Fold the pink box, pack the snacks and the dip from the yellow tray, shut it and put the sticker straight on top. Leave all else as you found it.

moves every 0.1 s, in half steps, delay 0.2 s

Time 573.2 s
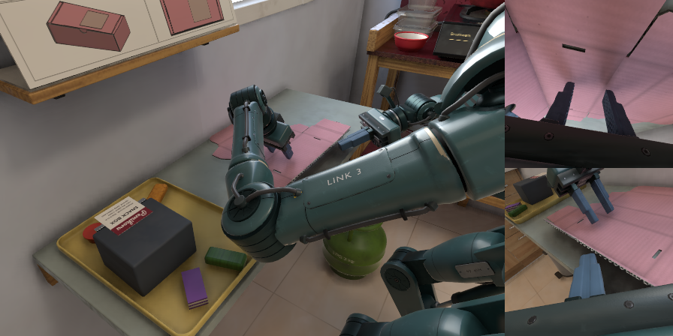C535 R551610429409535478476499597000e675590455 L515615431536582545422500563041e500578331

R501502496 L498516499
L500516500
L498518499
R498502499
hold
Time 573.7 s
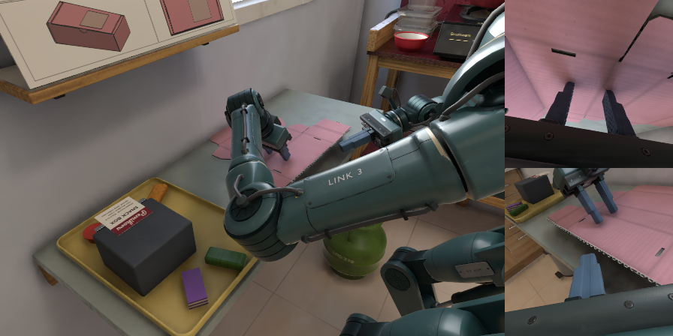C535 R552611428409535478476499597000e676590455 L514616432536581545422500563041e501579332

hold
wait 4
R497502503
R493502504 L498520499
R488502507
R485500508500498500500
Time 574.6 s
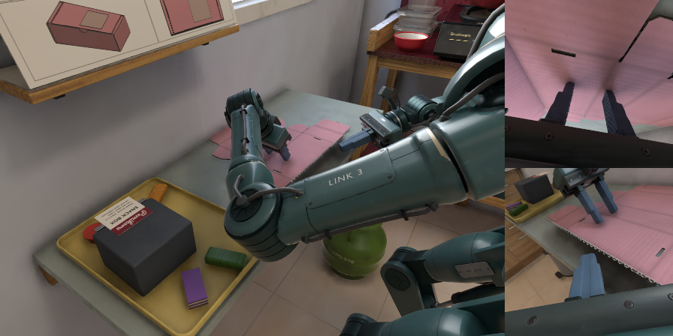C535 R551611428409535478476499597000e675590455 L514616432537581545422500563041e501579332

R483498509
R482496511 L498522499
R479494513
R479496513
R478494512
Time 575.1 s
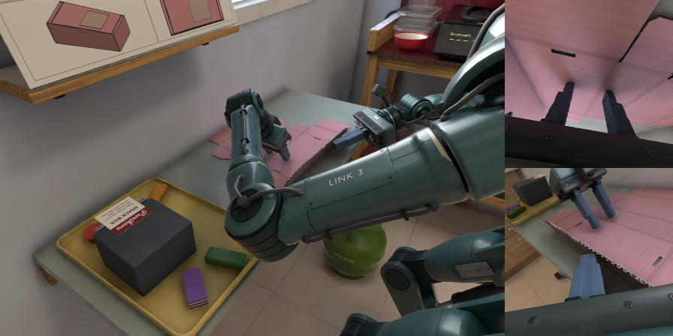C535 R548610430409534477475499597000e672591457 L514616432537581546422500563041e501579332

R478492510e479498513
R476490509 L500524500
R478488510
R479488508
R477492508
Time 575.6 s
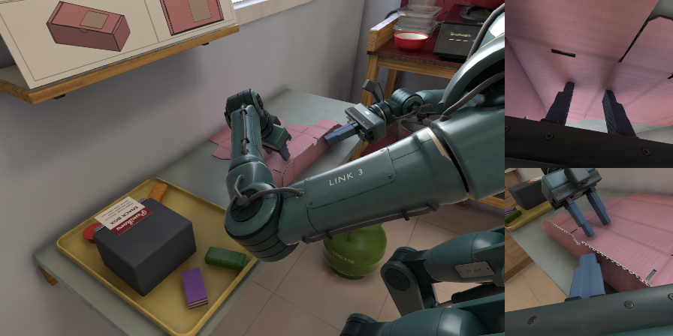C535 R542608433409535477475499597000e667591459 L514616432537581546422500563041e501579332

R477496508
R478500510
R478504510 L500526500
R478510510
R481514509
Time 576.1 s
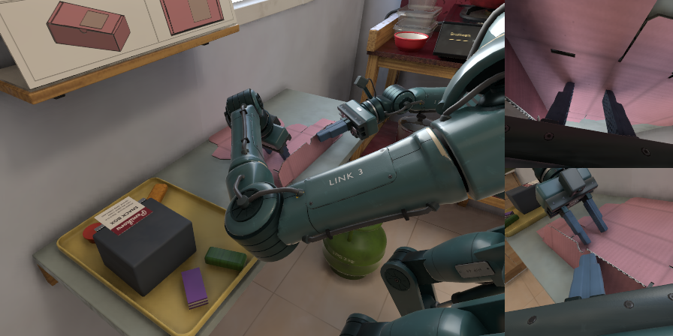C535 R538607435409535477475499597000e662591461 L513616432537581546422500562040e501579332

R484514505
R486514504
R491512503 L500528500
hold
hold
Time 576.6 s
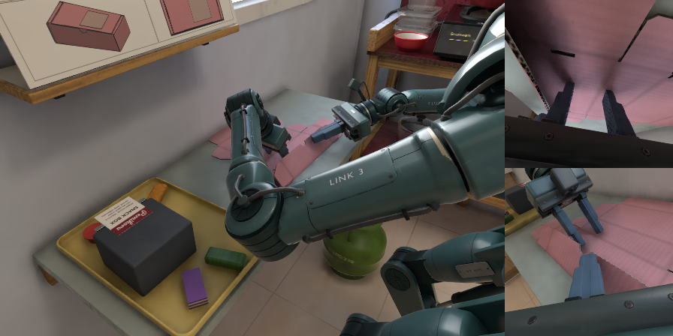C535 R535609436409534477475499597000e659592461 L513616432537581546422500562040e501579332

hold
hold
R494508500
hold
hold
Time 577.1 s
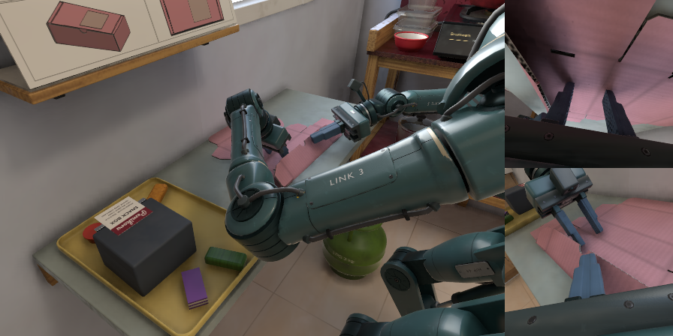C535 R535609436409534477475499597000e659592461 L513616432537581546422500563040e501579332

hold
hold
R493508502
hold
R493510504498498499500
R492512506500496500500
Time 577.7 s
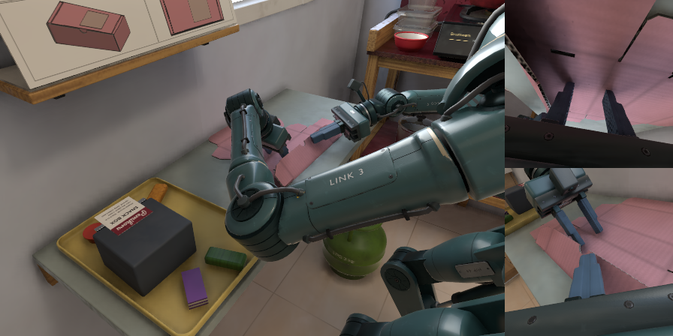C535 R535609437409534477475499597000e659592461 L513616432537581546422500563040e501579332

R489514507
R489514507
R492516506
hold
hold
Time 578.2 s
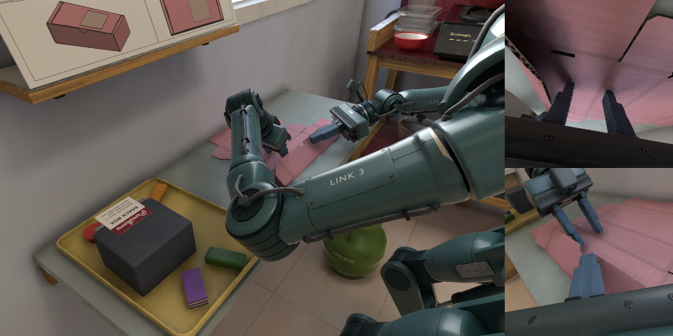C535 R534610437409533475473499596000e658590463 L513616432537581546422500562040e501579332

R493514504499500496500
hold
hold
hold
hold
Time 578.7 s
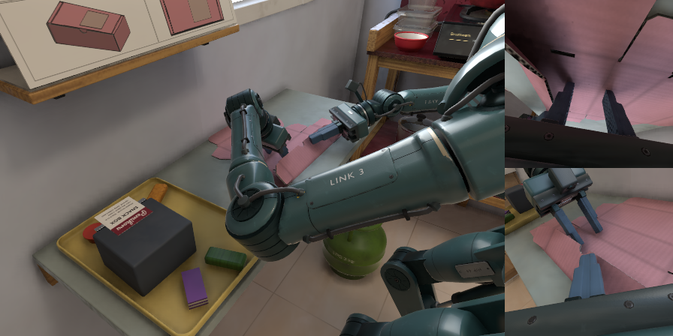C535 R534610437409534475473499596000e658590464 L513616432537581546422500563040e501579332

hold
hold
hold
hold
hold
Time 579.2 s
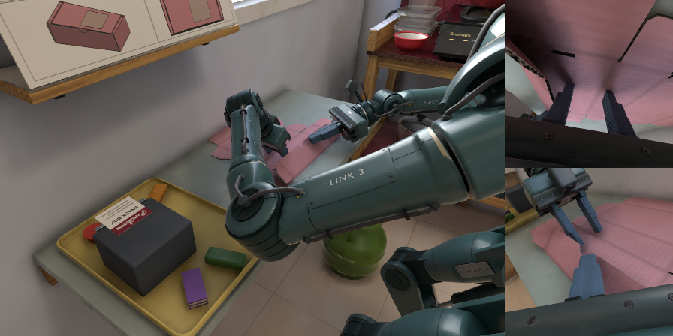C535 R534610437409534475473499596000e658590463 L513616432537581546422500563040e501579332

hold
R497508503
R498504501
R502498501
R507490498
